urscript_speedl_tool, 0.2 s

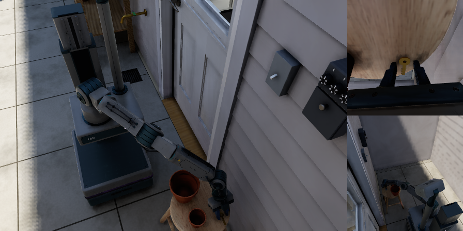R 240 1271 468, 17 92 -34, 89 0 45, 35. Camera 1735, 1 76 65, 100 -1 0

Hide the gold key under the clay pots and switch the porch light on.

speedl(in_tool([-0.001, 0.001, -0.002, 0.01, 0.00, 0.00]), a=5)
rq_move(255)
